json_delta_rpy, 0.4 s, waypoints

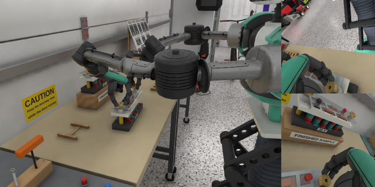R 538 -89 964, 3 -2 -100, 78 -62 4, 18, tips 14 30 124, 23 63 125, 6 63 125, -10 43 56, -22 42 51. L 539 96 964, -3 -3 -100, 68 73 -4, 18, tips 15 -30 124, 23 -63 125, 6 -63 125, -10 -43 56, -22 -41 51. Base. Camera 278 766 1298, 24 -89 -38, -96 -26 0

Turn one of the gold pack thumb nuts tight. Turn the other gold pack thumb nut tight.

{"right": {"position": {"x": 0.5, "y": -0.9, "z": 1.6}, "rotation": {"roll": -0.1, "pitch": 0.1, "yaw": 0.0}, "grip": 0.05, "thumb": {"thumb_x": 0.0, "thumb_y": -1.0, "thumb_z": 0.0}, "index": {"index_x": 0.0, "index_y": 1.0, "index_z": 0.0}, "middle": {"middle_x": 0.0, "middle_y": 1.0, "middle_z": 0.0}, "ring": {"ring_x": -0.1, "ring_y": 0.3, "ring_z": -0.2}, "little": {"little_x": 0.4, "little_y": 0.0, "little_z": 0.0}}, "left": {"position": {"x": 0.5, "y": -1.1, "z": 1.6}, "rotation": {"roll": 0.0, "pitch": 0.1, "yaw": -0.1}, "grip": 0.05, "thumb": {"thumb_x": 0.2, "thumb_y": 0.2, "thumb_z": -0.2}, "index": {"index_x": -0.1, "index_y": -0.5, "index_z": -0.2}, "middle": {"middle_x": -0.2, "middle_y": -0.3, "middle_z": 0.2}, "ring": {"ring_x": -0.1, "ring_y": -0.3, "ring_z": -0.2}, "little": {"little_x": 0.4, "little_y": 0.0, "little_z": 0.0}}, "base": {"forward": 0.0, "left": -0.1, "turn_left": 0.0}}
